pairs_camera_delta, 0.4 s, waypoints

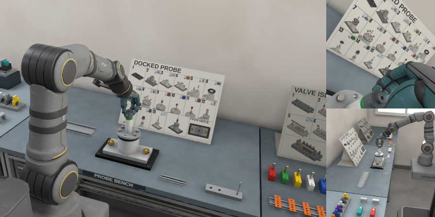R -122 16 1092, -11 87 48, 60 -33 73, 20, tips 13 24 104, 20 56 105, 5 56 105. Base. Camera 1592, 9 -87 -48

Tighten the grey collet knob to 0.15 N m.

position x=+2 y=-1 z=+2 rotation rx=-5.3 ry=+48.6 rz=+26.0 grip=-14 thumb thumb_x=+2 thumb_y=+13 thumb_z=-4 index index_x=-1 index_y=-6 index_z=-1 middle middle_x=+0 middle_y=-6 middle_z=-2 | base forward=-1 left=+0 turn_left=+0.0
